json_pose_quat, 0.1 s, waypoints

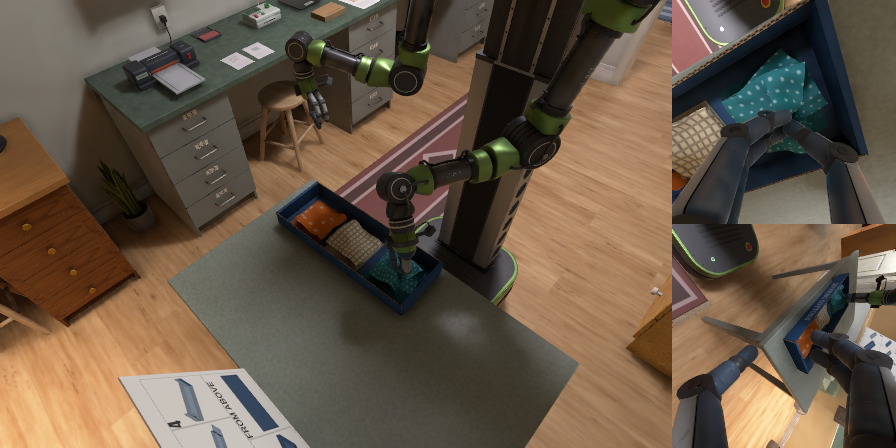R 303 -431 155, 25 70 -67, 23 63 74, 57, tips 0 -38 145, 12 37 146, -12 36 146. L 507 87 61, -1 -2 -100, 49 87 -2, 0, tips 0 7 144, 12 -1 145, -12 -4 147. Base. Camera 996 438 950, -41 -50 -77, -72 69 -7
{"right": {"position": [0.303, -0.431, 0.155], "rotation": [0.070, 0.159, 0.901, 0.399], "gripper": 0.057, "thumb": [0.000, -0.038, 0.145], "index": [0.012, 0.037, 0.146], "middle": [-0.012, 0.036, 0.146]}, "left": {"position": [0.507, 0.087, 0.061], "rotation": [0.002, -0.256, -0.967, 0.010], "gripper": 0.000, "thumb": [0.000, 0.007, 0.144], "index": [0.012, -0.001, 0.145], "middle": [-0.012, -0.004, 0.147]}, "base": [0.000, 0.000, 0.000]}

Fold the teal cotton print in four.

{"right": {"position": [0.303, -0.430, 0.155], "rotation": [0.068, 0.154, 0.903, 0.395], "thumb": [0.000, -0.037, 0.145], "middle": [-0.012, 0.036, 0.147]}, "left": {"thumb": [0.000, 0.002, 0.142], "index": [0.012, 0.002, 0.144], "middle": [-0.012, 0.002, 0.144]}}
